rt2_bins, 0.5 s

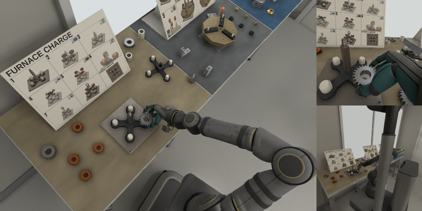R 428 -174 68, 39 49 -78, 79 -62 1, 34, tips 12 8 104, 13 70 105, 5 38 53. Base. Camera 290 110 912, 14 -39 -91, -83 -55 10

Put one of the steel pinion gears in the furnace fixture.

0 130 130 110 128 128 128 195 128 128 128 128 128 128 128 128 128 128 128 128
